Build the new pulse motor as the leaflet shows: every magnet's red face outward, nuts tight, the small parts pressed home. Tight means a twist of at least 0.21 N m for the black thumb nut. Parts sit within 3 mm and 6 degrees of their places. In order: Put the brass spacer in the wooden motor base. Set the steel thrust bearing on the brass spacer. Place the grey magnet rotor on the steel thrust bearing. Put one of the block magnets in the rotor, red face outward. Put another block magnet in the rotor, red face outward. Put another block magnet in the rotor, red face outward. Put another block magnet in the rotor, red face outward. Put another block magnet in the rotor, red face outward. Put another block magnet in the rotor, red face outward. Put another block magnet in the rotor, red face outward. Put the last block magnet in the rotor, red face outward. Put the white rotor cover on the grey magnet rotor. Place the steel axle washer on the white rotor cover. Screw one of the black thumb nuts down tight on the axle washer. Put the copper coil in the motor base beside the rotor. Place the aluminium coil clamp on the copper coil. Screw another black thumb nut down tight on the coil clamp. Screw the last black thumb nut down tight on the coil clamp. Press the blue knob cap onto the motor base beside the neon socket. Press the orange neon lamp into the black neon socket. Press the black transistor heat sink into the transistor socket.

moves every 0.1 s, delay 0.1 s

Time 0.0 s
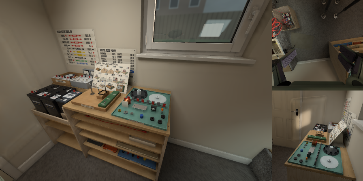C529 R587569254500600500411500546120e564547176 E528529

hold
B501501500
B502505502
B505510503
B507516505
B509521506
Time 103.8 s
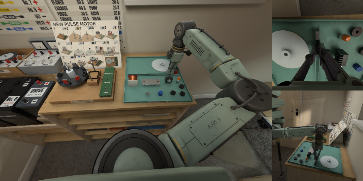C552 R558603373500600500503500400009e579557286 E497552

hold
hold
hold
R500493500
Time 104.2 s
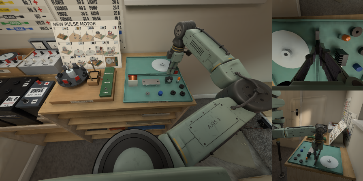C552 R558603373500600500503500400009e579557286 E497552

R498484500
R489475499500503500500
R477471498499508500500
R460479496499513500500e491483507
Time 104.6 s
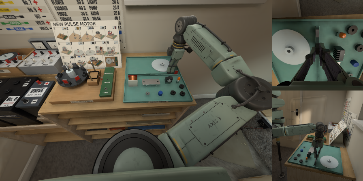C552 R556597372500600501501501400009e578555286 E497552

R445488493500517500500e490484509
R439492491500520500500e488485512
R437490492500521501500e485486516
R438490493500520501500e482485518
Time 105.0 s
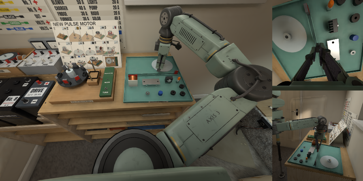C552 R534590370501600500477501403009e574547290 E497552

R438492493500520501500e480485519
R437492491500521501500e477484520
R437492490500521501500e474483520
R438493491499520501500e472489523
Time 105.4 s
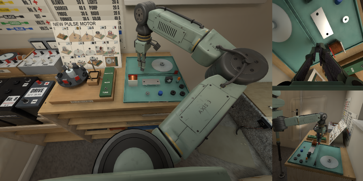C552 R507586366500600501448501415009e565540298 E497552

R437495492500520501500e470498529
R439496492500520500500
R440496492500521500500e466499526
R440495491500521501500e463501526
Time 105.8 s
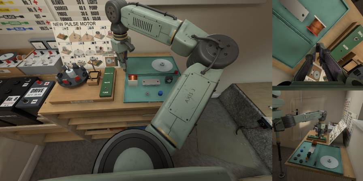C552 R480583362501600500425500434009e552537309 E497552

R442496491500520501500e461496521
R439494491500521501500e457500522
R438492491501520500500e453501521
R442492492501519500500e452496515
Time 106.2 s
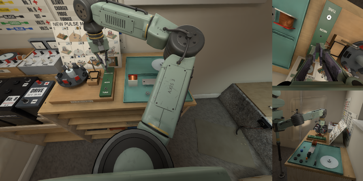C552 R454581358500600500408500461009e533536320 E497552

R447493492500518501500e455492509
R458496494500514501500
R470500496501510501500e475502506
R482503498501506501500e486508506
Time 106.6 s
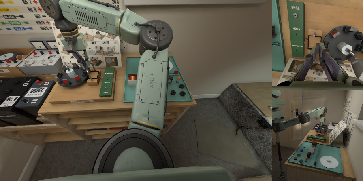C552 R431578355501600500401501485009e514534325 E497552

R489503500500504501500e490510506
R493502500
R495503499500501500500
hold
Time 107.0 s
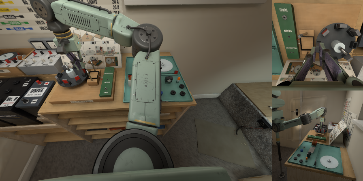C552 R425579354500600500400500492009e509538327 E497552

R499500500
hold
R500500500
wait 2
R500500497502500500500
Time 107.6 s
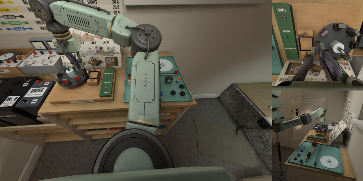C552 R424580354500600500400500493009e508538327 E497552

R500501494505500500500
R500501492506500500500
R500500493505500501500
R500500496
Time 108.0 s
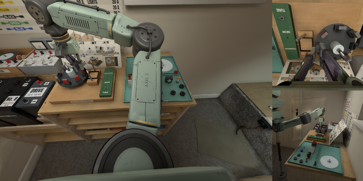C552 R424580352500600506400500493009e510536326 E497552

hold
hold
hold
hold
R499504500
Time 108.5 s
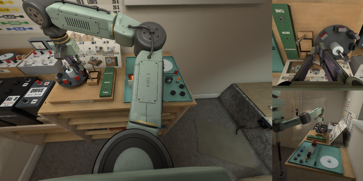C552 R424580351499600508400500493009e511536326 E497552

R499507499
R499510499
R499514499
R500516499499501499500
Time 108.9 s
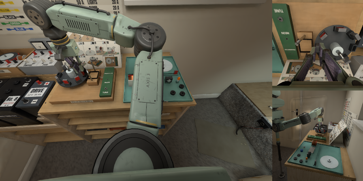C552 R424581351499600509400499493009e511537327 E497552

R500518499499502499500
hold
hold
hold
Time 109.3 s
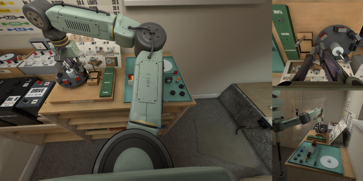C552 R424581351499599511400500495009e511536327 E497552

R500514501
R500510502
R500504501
R500499501e499497499
R500495501e499495498
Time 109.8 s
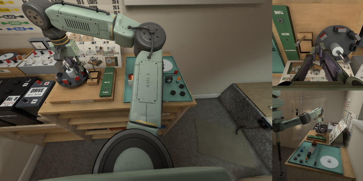C552 R424581350500600509400500495009e511536326 E497552

R500492500e499495498
R499494500
hold
hold
